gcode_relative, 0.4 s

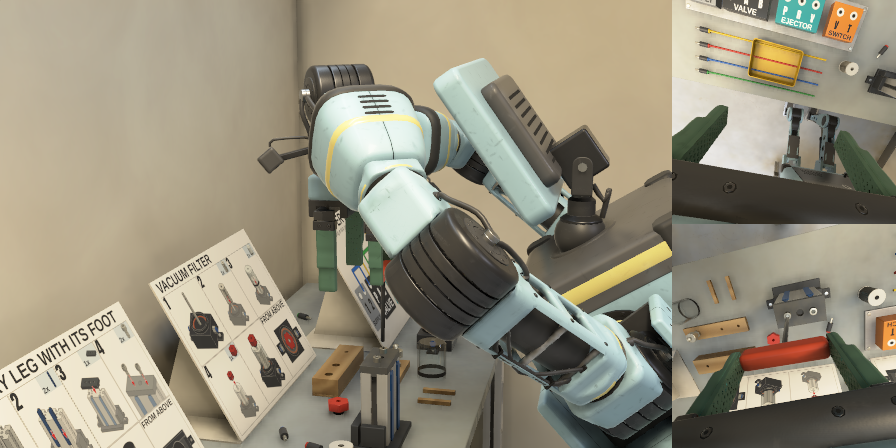R 447 -112 285, 0 -5 -100, -2 100 -5, 84. L 411 264 385, 0 0 -100, 0 -100 0, 110. Base. Camera 110 1341 679, 27 -94 -21, -96 -27 -2

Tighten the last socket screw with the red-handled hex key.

T1 G91 G1 X-0.5 Y10.3 Z-0.3 A-0.4 B0.3 C44.0 S74.4
